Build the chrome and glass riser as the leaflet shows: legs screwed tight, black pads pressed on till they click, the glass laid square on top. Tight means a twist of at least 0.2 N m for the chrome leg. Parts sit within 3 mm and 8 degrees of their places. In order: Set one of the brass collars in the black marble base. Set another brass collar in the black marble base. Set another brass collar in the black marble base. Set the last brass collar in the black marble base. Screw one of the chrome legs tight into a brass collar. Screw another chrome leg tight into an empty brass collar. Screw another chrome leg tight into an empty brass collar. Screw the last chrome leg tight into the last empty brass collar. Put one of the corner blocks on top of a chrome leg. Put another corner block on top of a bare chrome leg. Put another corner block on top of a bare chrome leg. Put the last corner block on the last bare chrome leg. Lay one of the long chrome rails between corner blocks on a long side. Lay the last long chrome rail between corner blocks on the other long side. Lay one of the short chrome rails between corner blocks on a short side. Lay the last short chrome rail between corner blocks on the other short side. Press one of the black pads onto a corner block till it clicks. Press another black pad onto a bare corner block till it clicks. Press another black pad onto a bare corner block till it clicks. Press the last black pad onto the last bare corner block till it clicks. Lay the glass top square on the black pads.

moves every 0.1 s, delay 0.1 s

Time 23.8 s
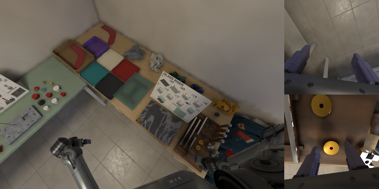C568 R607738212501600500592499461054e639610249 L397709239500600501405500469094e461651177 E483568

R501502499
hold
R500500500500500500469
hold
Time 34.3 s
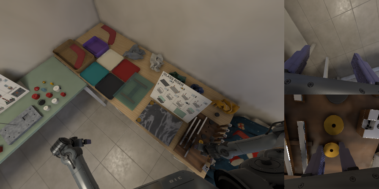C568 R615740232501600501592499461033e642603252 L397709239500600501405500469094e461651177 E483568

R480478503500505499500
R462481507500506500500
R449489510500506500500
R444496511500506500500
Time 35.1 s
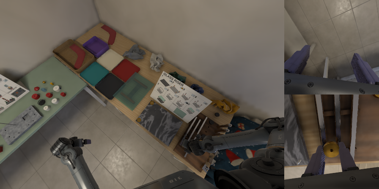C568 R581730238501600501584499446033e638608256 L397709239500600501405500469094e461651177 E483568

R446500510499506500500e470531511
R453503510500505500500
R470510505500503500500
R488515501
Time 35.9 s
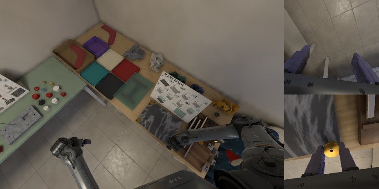C568 R554734242501600500579499438033e622625259 L397709239500600501405500469094e461651177 E483568

hold
R501501500
R502503500
R502504500501500500500
R501504500
R501504500
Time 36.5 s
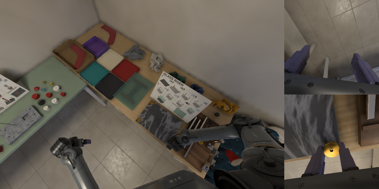C568 R555735242501600501579499438033e622625259 L397709239500600501405500469094e461651177 E483568

R500503500
R500504500
R501505500
R501505499
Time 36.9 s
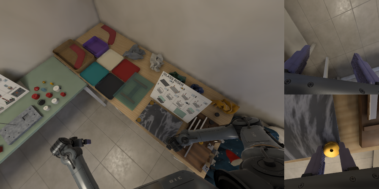C568 R555737242501600501579499438033e621625259 L397709239500600501405500469094e461651177 E483568

R501505499
R501505499
R501505499500500499516
hold
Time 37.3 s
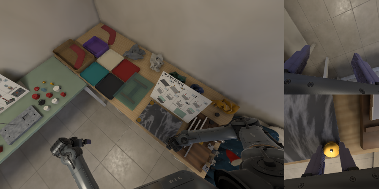C568 R555739242501600501579500438033e620627258 L397709239500600501405500469094e461651177 E483568

R501501500
hold
hold
R500500500
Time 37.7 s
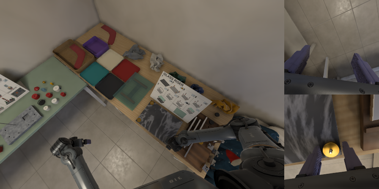C568 R555740242502600501579499438049e620627258 L397709239500600501405500469094e461651177 E483568

hold
hold
R502489500
R507479500500500500503
R525476501
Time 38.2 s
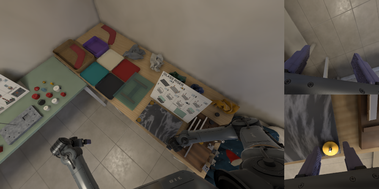C568 R557735242502600501579499438049e623624259 L397709239500600501405500469094e461651177 E483568

R544478502
R557483502499500501500
R561489502499500501503
R562491500500500500495
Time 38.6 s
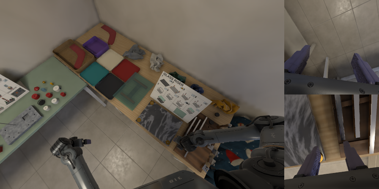C568 R576728242501600500579499438052e634612258 L397709239500600501405500469094e461651177 E483568

R560490499
R560490500
R561491501500500500505
R559494502
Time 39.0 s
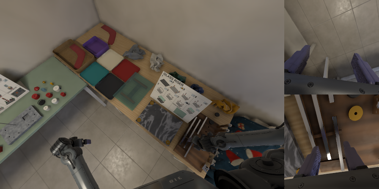C568 R606723243502600500579499438047e647590253 L397709239500600501405500469094e461651177 E483568

R554499502
R535509501
R515516499
R502512498
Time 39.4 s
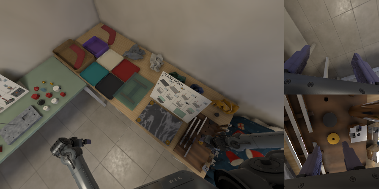C568 R622725243502600500579499438047e649585251 L397709239500600501405500469094e461651177 E483568

R501504499500500500500
hold
hold
hold
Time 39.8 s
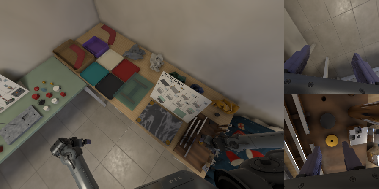C568 R623727242501600500579499438047e648587251 L397709239500600501405500469094e461651177 E483568

hold
hold
R500509501
R501519501
R501523500
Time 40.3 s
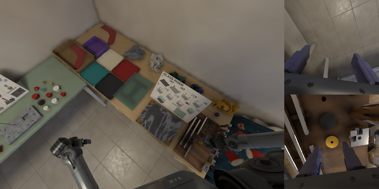C568 R623730243501600500579499438047e648589251 L397709239500600501405500469094e461651177 E483568

R502523499e491520505
R502519499e492517504
R500514500
R500507498
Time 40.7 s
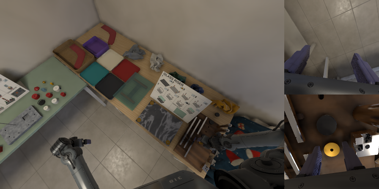C568 R623739243501600500579499438047e644597253 L397709239500600501405500469094e461651177 E483568

hold
hold
R500500500500500500476
R500501500
hold
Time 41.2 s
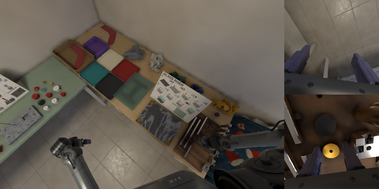C568 R623740242501600500579499438047e644599252 L397709239500600501405500469094e461651177 E483568

R501500500
hold
R500500500
hold
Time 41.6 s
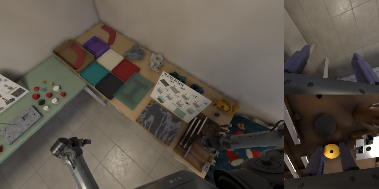C568 R624741242501600500579499438035e644599252 L397709239500600501405500469094e461651177 E483568

hold
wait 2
R498488501
R493477505
R482477520
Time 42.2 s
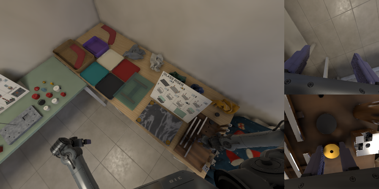C568 R623737243501600500579499438035e644598252 L396709239500600501405500469094e461651177 E483568

R468483535
R459489545
R458493548
R458495548
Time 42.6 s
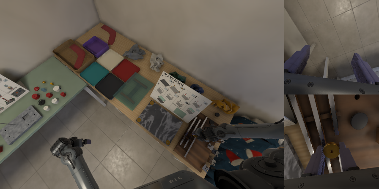C568 R608730259501600500579499438035e645593256 L397709239500600501405500469094e461651177 E483568

R457495546
R458499543
R462504539e477520522
R475511525
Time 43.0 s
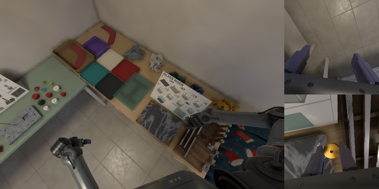C568 R588730280501600500579499438035e635603266 L397709239500600501405500469094e461651177 E483568

R489516511
R498512501
hold
R500500500
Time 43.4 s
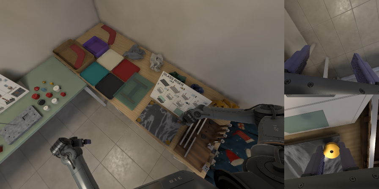C568 R585734283501600500579499438035e631607268 L397709239500600501405500469094e461651177 E483568

hold
hold
R501501499
R501503498499500501500
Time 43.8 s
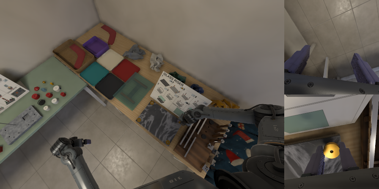C568 R585735283501600500579499438035e631607268 L397709239500600501405500469094e461651177 E483568

R501504497
R500504498
R500504499
R500504500
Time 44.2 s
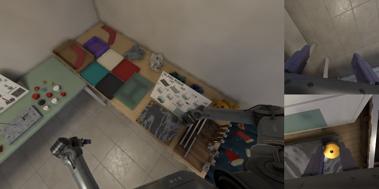C568 R585736282500600499579499438035e631608268 L397709239500600501405500469094e461651177 E483568

R500505500
R500505499
R500504499
R501504500
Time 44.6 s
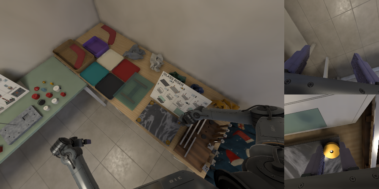C568 R585738282500600499579499438035e630609268 L397709239500600501405500469094e461651177 E483568

R500505500
R500505500500500500516
R500503500
R500501500
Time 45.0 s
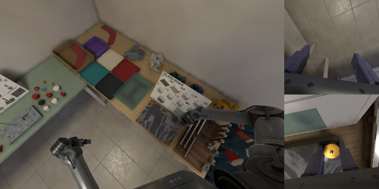C568 R586740282500600499579499438035e629611268 L397709239500600501405500469094e461651177 E483568

hold
hold
hold
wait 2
R501489499
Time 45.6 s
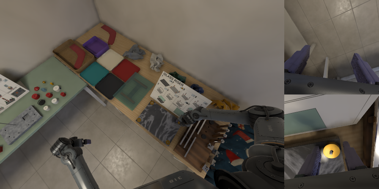C568 R586740282500600499579499438051e629611268 L397709239500600501405500469094e461651177 E483568

R503476498
R512463494
R522455487500500500495
R532458479
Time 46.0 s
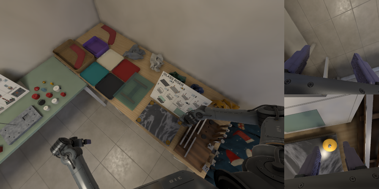C568 R589728280500600500579499438051e638599264 L396709239500600501405500469094e461651177 E483568

R540466473
R545472468500500500505
R549475467
R551477469
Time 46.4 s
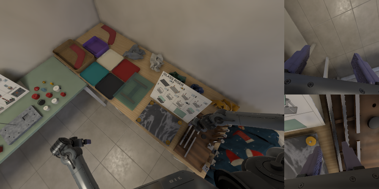C568 R604715269501600500579499438046e647584257 L397709239500600501405500469094e461651177 E483568

R552477472500500500500
R552476472
R552475470
R549478470e501466485
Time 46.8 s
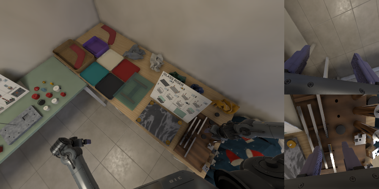C568 R627704256501600500579499438046e652565248 L397709239500600501405500469094e461651177 E483568

R543484473e500476488
R528498482
R514511490
R503512497
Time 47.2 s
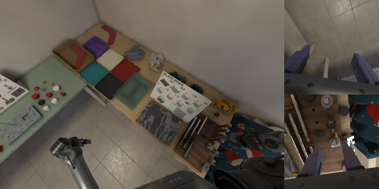C568 R645698245501600500579499438046e652554244 L397709239500600501405500469094e461651177 E483568

hold
hold
hold
R500511500
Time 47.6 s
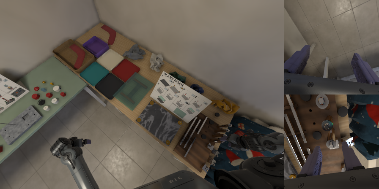C568 R646701245501600500579499438046e652557245 L397709239500600501405500469094e461651177 E483568

R500522500
R498526499
R498526499
R499521500
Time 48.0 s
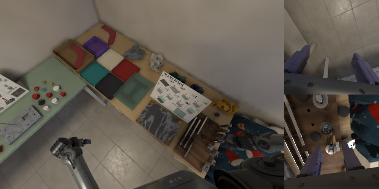C568 R645708245501600500579499438046e652565247 L397709239500600501405500469094e461651177 E483568

R500515500
R500507501
R500502501
hold
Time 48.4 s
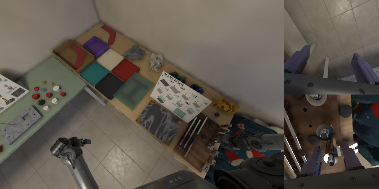C568 R645715244501600500579499438046e652572249 L397709239500600501405500469094e461651177 E483568

R500500500500500500467
hold
hold
R500500501
hold
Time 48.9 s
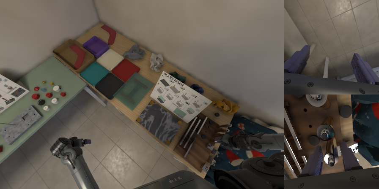C568 R645715245501600500579499438035e652572249 L397709239500600501405500469094e461651177 E483568

hold
R500500500
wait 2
R500491500
R500479500
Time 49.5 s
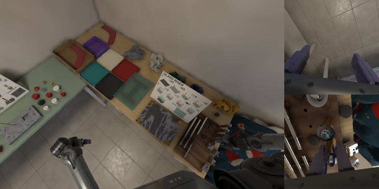C568 R645715245501600500579499438024e652572249 L397709239500600501405500469094e461651177 E483568

R501464500500498499500
R496455501500492500500
R478462507500475500500
R458475512500459500500
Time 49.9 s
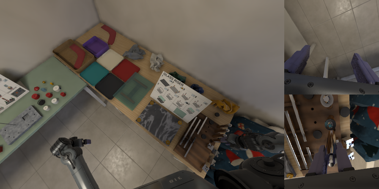C568 R641697246502600500588498453024e652554245 L397709239500600501405500469094e461651177 E483568

R444489516500453501500
R440498517500454501500
R438502518500455500500
R436502519500456500500
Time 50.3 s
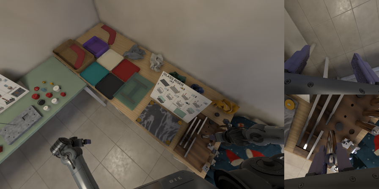C568 R620695252501600501599499513024e652556246 L397709239500600501405500469094e461651177 E483568

R435501519500456500500
R436501518500456500500
R436503518500456500500
R437505519500456500500e475559531
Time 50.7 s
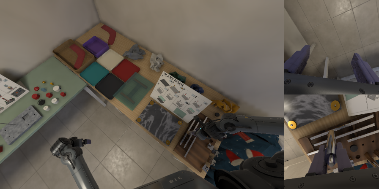C568 R591696260500600501569499573024e650574253 L397709239500600501405500469094e461651177 E483568

R437505520500456500500
R438504521500456500500
R438503519499456500500
R438501518500456499500
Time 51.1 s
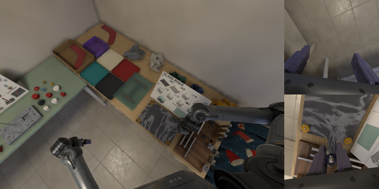C568 R564698269499600501508499600024e636599268 L397709239500600501405500469094e461651177 E483568

R437499517500456500500e437524543
R437498516500456500500e432504550
R438499517500456500500e428489550
R439501516500456500500e427483542
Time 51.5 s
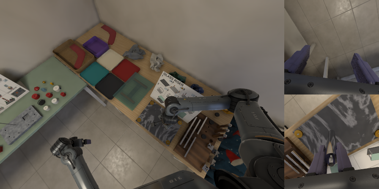C568 R536698277499600501443499582024e609610287 L397709239500600501405500469094e461651177 E483568

R439502517500456500500e428481532
R442504518500458500500e434486520
R452504515500466500500e449491510
R464504510500474501500e458489506
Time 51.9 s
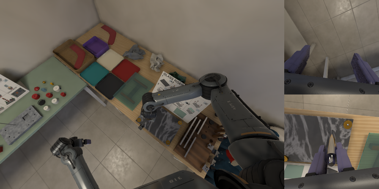C568 R510699284499600500405499532024e578603301 L396709239500600501405500469094e461650177 E483568

R470504508500477501500e463486505
R473506508500480500500e456474506
R481513506500488500500e458473504
R489517504500495500500e472484500
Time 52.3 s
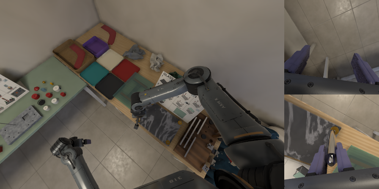C568 R497702288499600500400499500024e559595304 L397709239500600501405500469094e461651177 E483568

R497511501e486497498
R499503500e498498500
hold
hold
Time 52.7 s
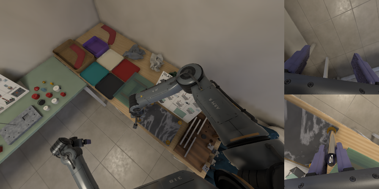C568 R495706289499600500400499497024e551591304 L397709239500600501405500469094e461651177 E483568

R500501499
R500502499
R500502500
R500503500
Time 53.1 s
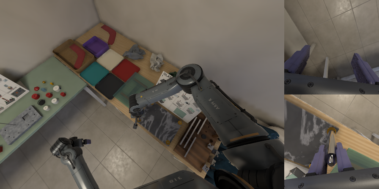C568 R495707288499600500400499498024e551592303 L397709239500600501405500469094e461651177 E483568

R500503500
R500503500e499498500
R500503500e497500499
R500503500501500500500e498501499
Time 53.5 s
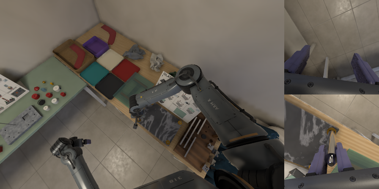C568 R495708288499600499400499497024e550592303 L397709239500600501405500469094e461651177 E483568

R500502500e499500500
Re499499500
hold
hold
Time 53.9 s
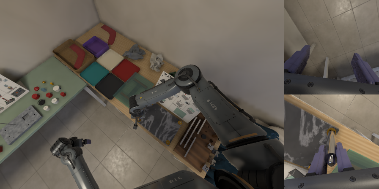C568 R495709288499600500400499498024e549593303 L397709239500600501405500469094e461651177 E483568

hold
hold
R500500501500524501500
R501500501500548501500
R501500500500556501500
